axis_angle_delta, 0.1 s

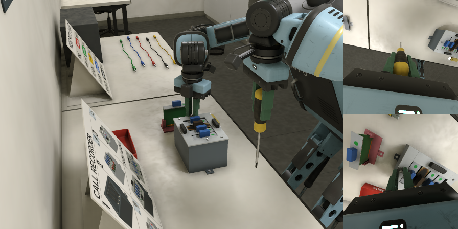R 478 -66 119, 1 -1 -100, -66 75 -2, 15. L 435 313 312, -1 0 -100, 1 -100 0, 29. Base. Camera 794 965 702, -20 -85 -48, -97 25 -4

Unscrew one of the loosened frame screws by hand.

right position: 0.1 0.1 0.0; gripper: 1.2
left position: 0.0 0.0 0.0; gripper: 0.0
base: 0.0 0.0 0.0
